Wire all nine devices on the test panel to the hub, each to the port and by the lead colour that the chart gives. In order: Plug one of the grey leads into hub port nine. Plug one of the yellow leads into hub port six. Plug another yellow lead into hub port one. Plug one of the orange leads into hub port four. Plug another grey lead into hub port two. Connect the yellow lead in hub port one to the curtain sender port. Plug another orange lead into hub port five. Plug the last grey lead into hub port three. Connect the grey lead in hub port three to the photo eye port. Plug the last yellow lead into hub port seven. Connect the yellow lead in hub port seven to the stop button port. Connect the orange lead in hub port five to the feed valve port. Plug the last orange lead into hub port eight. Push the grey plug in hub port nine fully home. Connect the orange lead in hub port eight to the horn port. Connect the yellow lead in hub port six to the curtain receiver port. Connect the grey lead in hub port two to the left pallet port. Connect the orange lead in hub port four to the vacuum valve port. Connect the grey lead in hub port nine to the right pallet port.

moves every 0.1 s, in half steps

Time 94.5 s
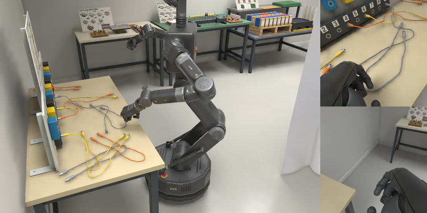C529 R436664772452583472451500587012t517528606i517566608m506544574r490540566l479539560e529654809 L453709591502593537600500494012t517472606i518434607m507456574r490459566l479461559e550647556

L481496519e491532509
L462496543502494499500e479572523
L441496565504478499500e467604539
L429496579507458500500e457618553
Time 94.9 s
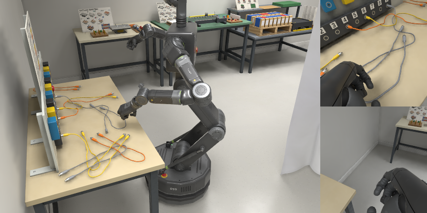C529 R436663772451583472451500587012t517528606i517566608m506544574r490540566l479539560e529654809 L447709598500592539600500500012t517472606i518434607m507456574r490459566l479461559e546659560

L426494581510446503500e452628577
L426494579512440503500e448632605
L428494577512436506500e442630631
L429494576510436507500e435612649
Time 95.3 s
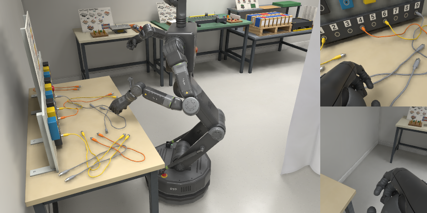C529 R436664772452583472451500587012t517528606i517566608m506544574r490540566l479539560e529654809 L431708615481589542591500541012t517472606i518434607m507456574r490459566l479461559e535686580

L432494579510436507500e432592658
L433496581509438506500e425560634
L431508582508446507500e418534595
L432522579505454506500e417518563
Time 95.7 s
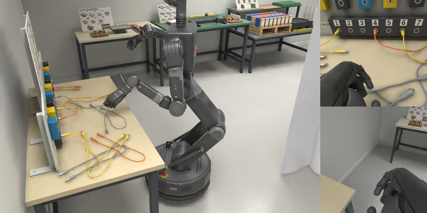C529 R436664773451583472451500587012t517528606i517566608m506544574r490540566l479539560e529654809 L418707630462585537569499572012t517472606i518434607m507456574r490459566l479461559e519700607

L448536555504472505500e439506525
L468538528502488503500e464498494
L488528507e487496485
L497510500500500500500
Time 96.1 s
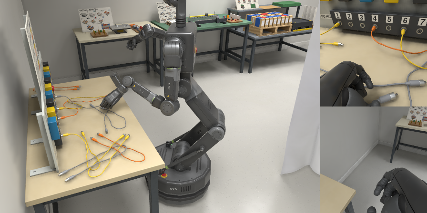C529 R436664773452583472451500587012t517528606i517566608m506544574r490540566l479539560e529654809 L408714640453583531555500583012t517472606i518434607m507456574r490459566l479461559e510701609

hold
hold
hold
hold
L498502497
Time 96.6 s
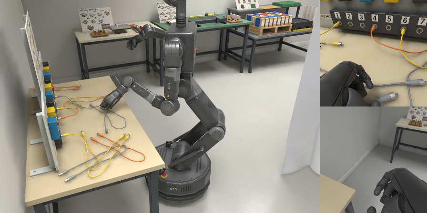C529 R436664773452583472451500587012t517528606i517566608m506544574r490540566l479539560e529654809 L408714640453583531556500583012t517472606i518434607m507456574r490459566l479461559e510701609

L498502494
L499500496
hold
hold
hold
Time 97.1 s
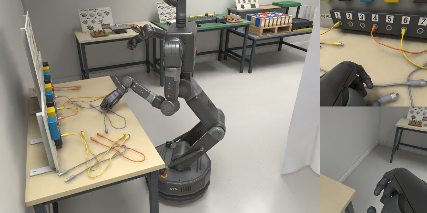C529 R436664773452583472451500587012t517528606i517566608m506544574r490540566l479539560e529654809 L408714639453583531556500583012t517472606i518434607m507456574r490459566l479461559e510701609

L489508505500498500500
L479518513e476498500
L477526516500498500500e469496491
L478526511e475496493
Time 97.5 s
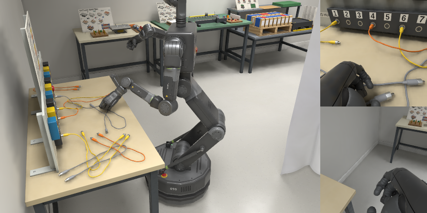C529 R436664773452583472451500587012t517528606i517566608m506544574r490540566l479539560e529654809 L405717641453583531555500584012t517472606i518434607m507456574r490459566l479461559e506700608

L486528508500498500500e488498504
L491524504
L498520501
L499514498
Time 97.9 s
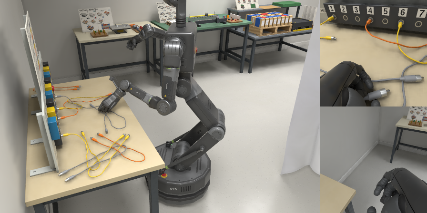C529 R436664773452583472451500587012t517528606i517566608m506544574r490540566l479539560e529654809 L403723643453583530554500584012t517472606i518434607m507456574r490459566l479461559e505700609

hold
Lr500501500
hold
Lt500496500i500505500
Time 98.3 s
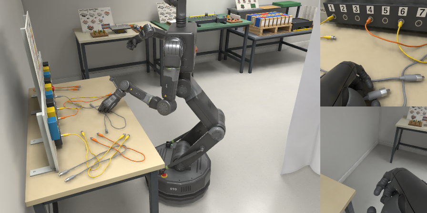C529 R436664773452583472451500587012t517528606i517566608m506544574r490540566l479539560e529654809 L403723643453583530554500584012t518472606i518434607m507456574r490460566l479461559e505700609

Lt500495500
hold
Li501505500
hold
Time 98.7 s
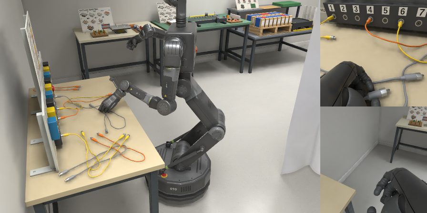C529 R436664773452583472451500587012t517528606i517566608m506544574r490540566l479539560e529654809 L403723643453583530554500584007t518469607i518438608m507456574r490460566l479461559e505700609

Lt499497499i500505500
Lt499496500i500503500
Lt500498499i501503499
Lt501491495i502509495m500500497r500499498l500499498
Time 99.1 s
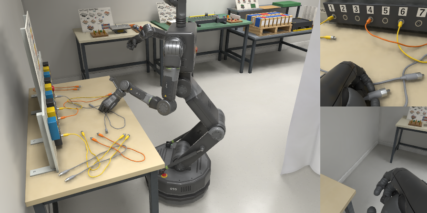C529 R436664773452583472451500587012t517528606i517566608m506544574r490540566l479539560e529654809 L403723643453583530554500584003t518468607i518442608m507456574r490460565l479461559e505700609

Lt502485491i503515491r500500497l501500497
Lt502483491i503516490m500500497l501500497
Lm500500497r500500497l501500498
Lm500500497r500500497l500500498
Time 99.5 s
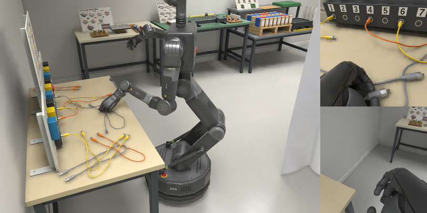C529 R436664773452583472451500587012t517528606i517566608m506544574r490540566l479539560e529654809 L403723643453583530554501584002t518466606i518443608m507456570r491460562l479461556e505700609

Lt502483491i504517490m500500497l500500498
Lm500500497r500500497l500500498
L499492498
L499472498i504517489m500500497r500499497l500499498
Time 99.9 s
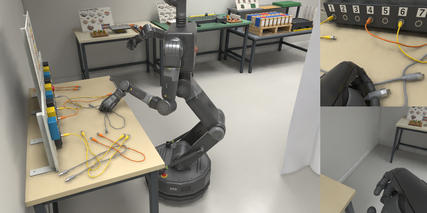C529 R436664773452583472451500587012t517528606i517566608m506544574r490540566l479539560e529654809 L403723643453583530554500584001t518466607i518443608m507456567r491460559l479461554e505700609

L495446486500496497500t501484491i503516490m500500497
L488426467504488495500t501488494i503512493m500500497r499499498l500499498
L475424442507476492500t500490495i502510494m500499498e451492504
L464438417512464489500r499499499l500499499e440488506
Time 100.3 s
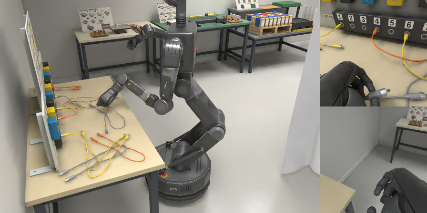C529 R436664773452583472451500587012t517528606i517566608m506544574r490540566l479539560e529654809 L400710637453583528546497589002t518466607i518443609m507456563r490459557l479459551e499699610

L459456399515456487500r500498499e437486509
L458468392518452487500t501491496i502509495e435484510
L460478391518452487500l500499500e438482506
L461488389519452489500t501489495i502511494e440478502
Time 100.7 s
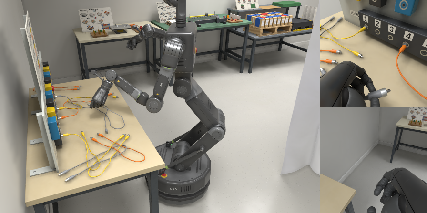C529 R436664773452583472451500587012t517528606i517566608m506544574r490540566l479539560e529654809 L392702615452585523515482597002t518467607i519443609m507455563r490457556l478458551e486696611

L463500388519450491500t501488494i502512493e446476497
L465510387520450493500t501486492i502514491e448474493
L463518388519452496500t501484491i503515490e450472492
L461526392519454499500t502483490i503517489e449468488
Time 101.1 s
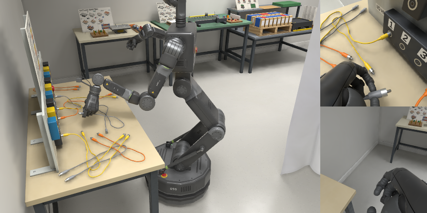C529 R436664773452583472451500587012t517528606i517566608m506544574r490540566l479539560e529654809 L385704591449584518480468593002t517466607i521443609m507455563r490457556l478458551e475691610

L456530399516460498500t503482489i502518488
L450530405512470499500
L450524425506484501500
L456518450
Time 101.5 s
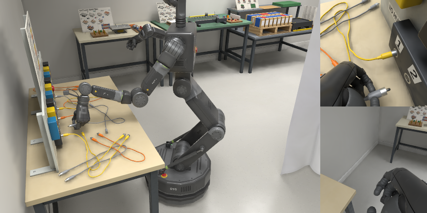C529 R436664773452583472451500587012t517528606i517566608m506544574r490540566l479539560e529654809 L375711572446583515460460582001t518466606i518443609m507455563r490457556l478458551e464682606

L468508474
L485500489498500501500
Lt502484491i504516490
L501498502t501489494i502512493m500499499
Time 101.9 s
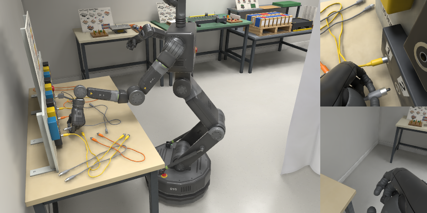C529 R436664773452583472451500587012t517528606i517566608m506544574r490540566l479539560e529654809 L371712569446583514460460582001t518466606i518443609m507455563r490457556l478458551e461679605

Lt501492496i502509495
hold
hold
L501498502m500501501
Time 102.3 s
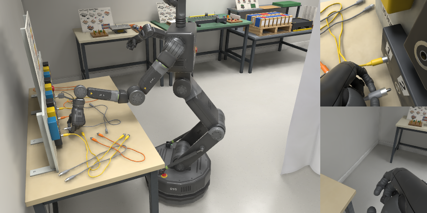C529 R436664773452583472451500587012t517528606i517566608m506544574r490540566l479539560e529654809 L371712569446583514460460582002t518466607i520443609m507454562r490457556l478458551e461679605

hold
hold
hold
L499496498500502497500
L498494497502506496500
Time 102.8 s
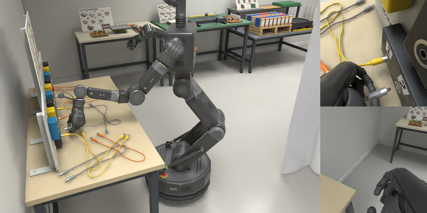C529 R436664773452583472451500587012t517528606i517566608m506544574r490540566l479539560e529654809 L371712569447583514460460583002t518466607i519443609m507455563r490457556l478458551e461679605

L494494495502508496500
L494496495502508496500
L492496496500506497500
L495496496
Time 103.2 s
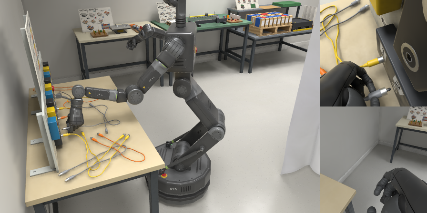C529 R436664773452583472451500587012t517528606i517566608m506544574r490540566l479539560e529654809 L369711568450585518463460584002t518466607i519443609m507455563r490457556l478458551e459677603

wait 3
L500498500
hold
L499498498500502500500
hold
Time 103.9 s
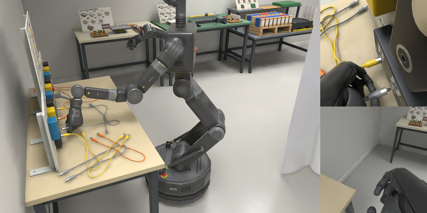C529 R436664773452583472451500587012t517528606i517566608m506544574r490540566l479539560e529654809 L369711568450585518464460584002t518466607i519443609m507455563r490457556l478458551e458676603

L498498497500502500500
L498498497500502500500
L496498495
L496498498
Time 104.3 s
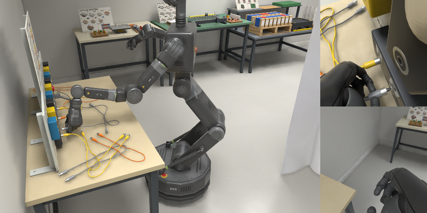C529 R436664773452583472451500587012t517528606i517566608m506544574r490540566l479539560e529654809 L368711567450585519465460585002t518466607i519443609m507455563r490457556l478458551e458675603

L494498499
L493496498500498503500t502491496
L492496496500494503500
L493496498498492504500t502489495i501510494
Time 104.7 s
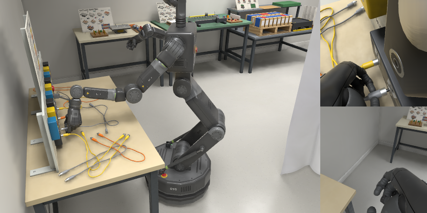C529 R436664773452583472451500587012t517528606i517566608m506544574r490540566l479539560e529654809 L367711567449584518464460584002t518466607i519443609m507455563r490457556l478458551e457674603

L492496496498492504500t503488494i502512493
L492498496499494506500t503486493i503513492
L491498494499494506500t503484491i503515490
L491498494499492506500t504483490i504516489
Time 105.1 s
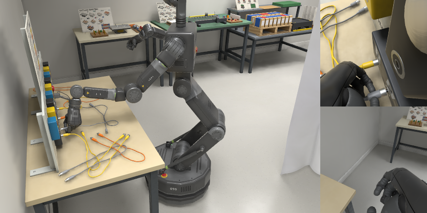C529 R436664773452583472451500587012t517528606i517566608m506544574r490540566l479539560e529654809 L366711567446583515461460583002t517466607i518443609m507455563r490457556l478458551e457675604

L489498495498492504500t504482490i504517489
L488498494498494504500
L489498491
L490498493
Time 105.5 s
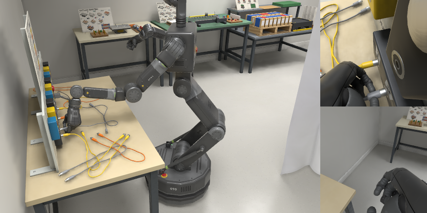C529 R436664773452583472451500587012t517528606i517566608m506544574r490540566l479539560e529654809 L365711567444582512459460582002t517466606i518443609m507455563r490457556l478458551e456674605

L490496493
L490496493
hold
hold
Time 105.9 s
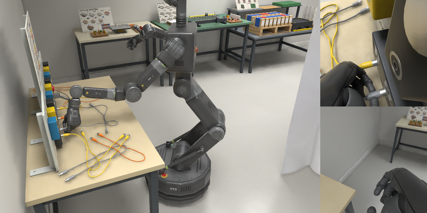C529 R436664773451583472451500587012t517528606i517566608m506544574r490540566l479539560e529654809 L365711567444582512459460582002t517466606i518443609m507455563r490457556l478458551e456674604

L495498494
L499498496
L503498498
L506498501t504486493i503513492
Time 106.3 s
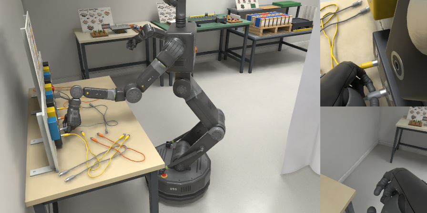C529 R436664773452583472451500587012t517528606i517566608m506544574r490540566l479539560e529654809 L365711567443582512459460582002t517466607i518443609m507455563r490457556l478458551e457675605

Lt501495498i501505498
L502498499t499500500i500499500
L500496497t499501500
L503492500t500502500i500498500
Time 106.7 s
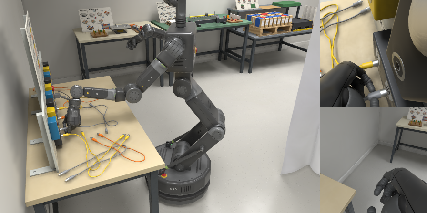C529 R436664773452583472451500587012t517528606i517566608m506544574r490540566l479539560e529654809 L365711567443582512459460582003t517467607i518442610m507455563r490457556l478458551e457675605

L512476503t500503500i500498499
L526458508500502500500t500506501i499493499m500500502r500501501l500501501
L541450512496518501500t500505499i499491498m500501506r500501502l500500503
L552456514490538500500t500502499i499494499r500502506l500501504e554540473
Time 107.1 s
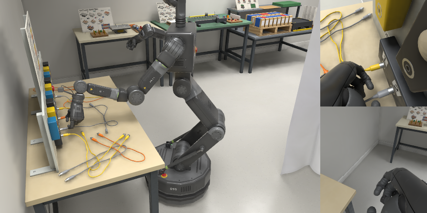C529 R436664773452583472451500587012t517528606i517566608m506544574r490540566l479539560e529654809 L371703569444582514466462586013t517473607i517434608m507456567r490458557l478458553e460678604

L550470508484552499500i500499499m500500506r500501504l501502506
L541482502483558500500i500501500m499500506r500503504
L535492497484562505500r500502503l500500502
L533496491485562506500m500500503r500501503l500500502
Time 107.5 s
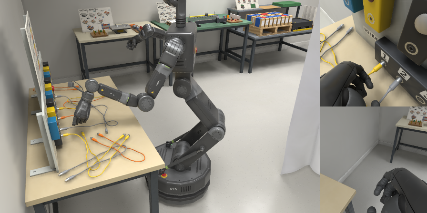C529 R436664773452583472451500587012t517528606i517566608m506544574r490540566l479539560e529654809 L380699570452584526505473596012t517472606i517433608m506456573r490461563l478460558e474685596

L531500485485560506500
L530504480484560509500l501501502
L529510479487562512500r500499501e572500443
L525514480489560513500r500499501e568492443
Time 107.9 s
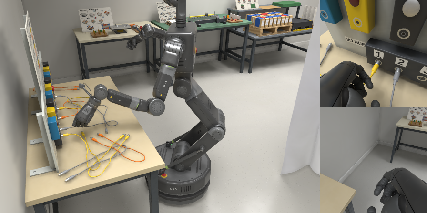C529 R436664773452583472451500587012t517528606i517566608m506544574r490540566l479539560e529654809 L386701566460584537547484587012t517472606i517434608m506456574r490461565l479461560e488687585

L520518480489560513500r500499501
L518526484491560514500
L513536491492560516500
L508544494493556515500
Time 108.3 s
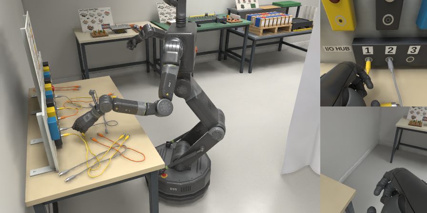C529 R436664772452583472451500587012t517528606i517566608m506544574r490540566l479539560e529654809 L390707564470583546580496560012t517472606i517434608m506456574r490460566l479461560e498684576

L503546500497540512500
L498546504499522508500
L498530507500508503500
hold
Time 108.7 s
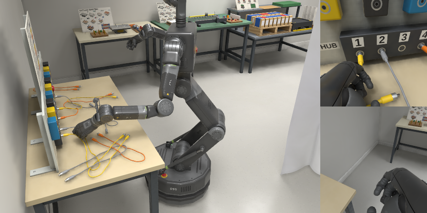C529 R436664772452583472451500587012t517528606i517566608m506544574r490540566l479539560e529654809 L390714565473583549588501547012t517472606i517434608m506456574r490460566l479461560e499683575

L500500503
hold
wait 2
L494506512
L488516524
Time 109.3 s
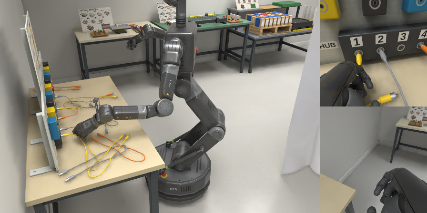C529 R436664772452583472451500587012t517528606i517566608m506544574r490540566l479539560e529654809 L389716566473583549588501547012t517472606i517434608m506456574r490460566l479461560e499684575

L487524529
L489526525499502498500
L493528518
L496526508
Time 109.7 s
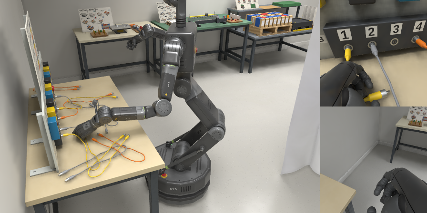C529 R436664772452583472451500587012t517528606i517566608m506544574r490540566l479539560e529654809 L388721571474583549588500547012t517472606i517434608m506456574r490460566l479461560e497686578

L498518504
L498512501
hold
Lr500500501
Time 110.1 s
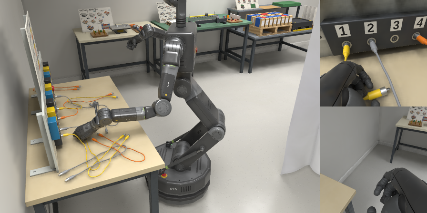C529 R436664773452583472451500587012t517528606i517566608m506544574r490540566l479539560e529654809 L387723571474583549588500547012t517472606i517434608m506456574r490460566l479461560e497686579

Lt500498500i500503500
Lt501495500i501505500
hold
Lt500497500i500505500
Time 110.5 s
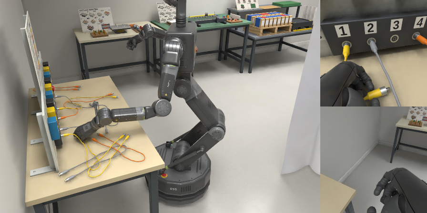C529 R436664773452583472451500587012t517528606i517566608m506544574r490540566l479539560e529654809 L387723571474583549588500547006t518468606i518438608m506456574r490460566l479461560e497686579

Lt500501500i500505500
Lt500504500i501505500
Lt500499499i500503498
Lt501490496i502508495m500500498r500499498l500500498
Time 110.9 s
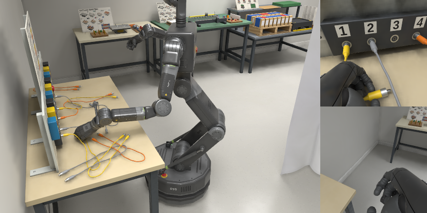C529 R436664773452583472451500587012t517528606i517566608m506544574r490540566l479539560e529654809 L387723571474583549588501547005t518469606i518442607m507456574r490460566l479461560e497686579

Lt502483493i503513492m500500497r500500497
Lt502483492i503514492m500500497l501500497
Lt502483492i503514492m500500497r500500497
L503500500m500500497r500500497l501499497
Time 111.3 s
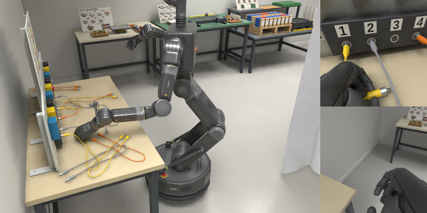C529 R436664772452583472451500587012t517528606i517566608m506544574r490540566l479539560e529654809 L387723571474583549588501547001t518466606i519443607m507456570r490460563l479461557e497686579

L515490494502498499500i503515491m500500497r500500497
L529474489502496499500t502484491m500500497r500500497l500500498
L537450490500482500500t501487494i502512494m500500497r500500497l500500498
L540432498499464498500t501492497i501508497m500500497l500500498
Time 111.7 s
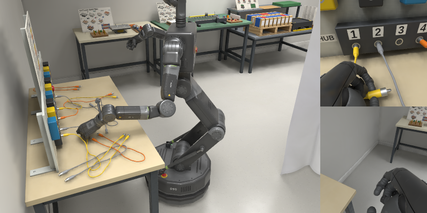C529 R436664772452583472451500587012t517528606i517566608m506544574r490540566l479539560e529654809 L393717569470583546584500554001t517466606i521443607m507456566r491460559l479460554e503686578

L530432498498452497500t501492496m500500497r500499497l500499498
L515440494498446497500t502490495i499510495l500499498
L501448487498444497500t502488493i501512493m500499498
L496450481496442495500t502486492i503514492r499499499l500499499
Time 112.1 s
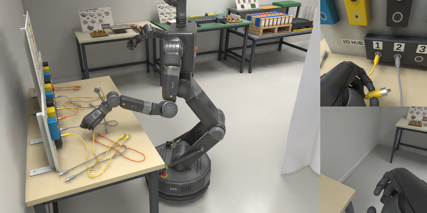C529 R436664773452583472451500587012t517528606i517566608m506544574r490540566l479539560e529654809 L396705566457585531558500582002t517466606i518443608m507455563r491459557l479459551e505691585

L493454473496444495500t502485491i503515491r499498499
L492456471496444495500t503483491i504516490
L490456470496444495500i503516490
L490458470499444496500
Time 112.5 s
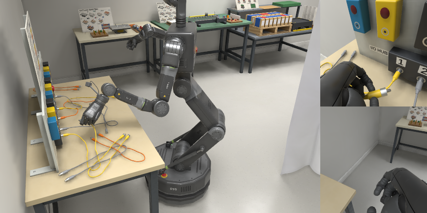C529 R436664773452583472451500587012t517528606i517566608m506544574r490540566l479539560e529654809 L395696559451587510521500598002t516466606i519443608m507455563r490457556l478458551e494692592

L489460468499444496500
L486462468498444494500
L484462467498442494500t502485491i502514491
L478464464501444494500t503483490i503516490
